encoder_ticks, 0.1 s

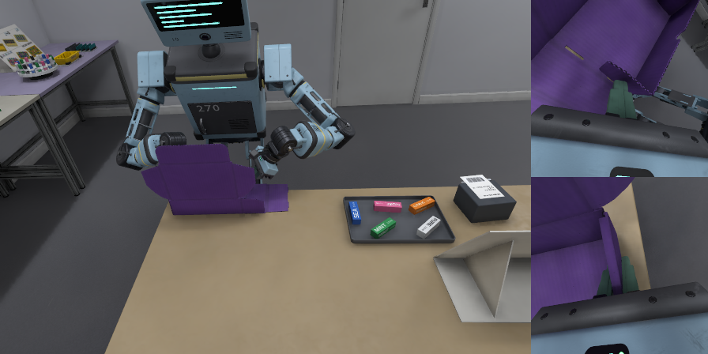R joints 63 23 -48 120 21 -107 53, 499 -124 22, 49 -1 -87, 1 -100 2, 9. L joints 61 45 -38 120 83 -79 -9, 426 132 51, 1 -63 -78, -89 -36 28, 0. Torso joints 395. Base. Camera 1389 281 782, -80 -7 -60, -4 100 -6
2770,2312,1507,3417,2288,835,2656,9,2747,2563,1620,3418,2992,1144,1944,0,395,0,0,2048

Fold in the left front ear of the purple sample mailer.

2770,2314,1498,3416,2280,838,2651,0,2736,2522,1610,3422,2967,1171,2027,0,395,0,0,2048
